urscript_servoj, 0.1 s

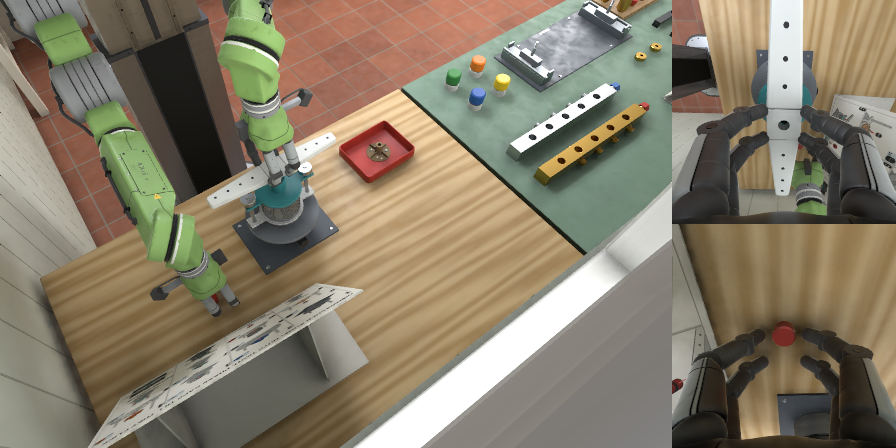R joints 3 12 44 27 154 100 -34, 574 -200 18, 0 9 -100, -100 0 0, 39, tips 19 -28 147, 18 27 147, -18 27 147, -18 -27 147. L joints -25 3 71 38 120 148 -35, 514 -5 226, 0 0 -100, 100 0 0, 34, tips 18 25 146, 18 -25 146, -18 -25 146, -18 25 146. Torso joints 847. Base. Camera 1019 -218 901, -43 30 -85, 58 82 0
servoj([0.0481, 0.2045, 0.7749, 0.4666, 2.6913, 1.7420, -0.5975]) # right
rq_move(176) # right
set_thumb([0.019, -0.028, 0.147]) # right
set_index([0.018, 0.027, 0.147]) # right
set_middle([-0.018, 0.027, 0.147]) # right
set_ring([-0.018, -0.027, 0.147]) # right
servoj([-0.4358, 0.0514, 1.2471, 0.6704, 2.0935, 2.5833, -0.6173]) # left
rq_move(187) # left
set_thumb([0.018, 0.025, 0.146]) # left
set_index([0.018, -0.025, 0.146]) # left
set_middle([-0.018, -0.025, 0.146]) # left
set_ring([-0.018, 0.025, 0.146]) # left
set_torso([0.847])
set_base([0.000, 0.000, 0.0000])

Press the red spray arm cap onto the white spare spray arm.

servoj([0.0493, 0.2055, 0.7729, 0.4665, 2.6914, 1.7392, -0.5976]) # right
servoj([-0.4353, 0.0516, 1.2420, 0.6743, 2.0963, 2.5793, -0.6149]) # left
rq_move(217) # left
set_thumb([0.018, 0.005, 0.140]) # left
set_index([0.018, 0.000, 0.136]) # left
set_middle([-0.018, 0.000, 0.136]) # left
set_ring([-0.018, -0.001, 0.137]) # left
